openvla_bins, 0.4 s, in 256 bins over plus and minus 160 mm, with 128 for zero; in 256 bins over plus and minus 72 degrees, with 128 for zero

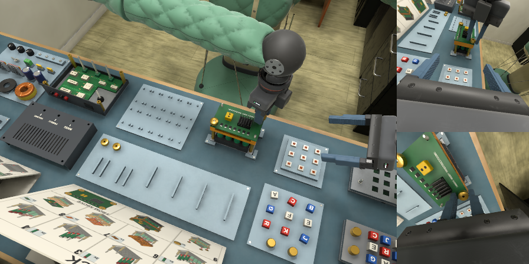R 164 -44 725, 2 52 86, 64 -67 39, 26. L 301 14 642, -84 -8 53, 38 -80 48, 96. Base. Camera 698, -1 -52 -86

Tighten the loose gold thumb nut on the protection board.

128 128 129 128 128 128 0 128 128 128 128 128 128 223 128 128 128
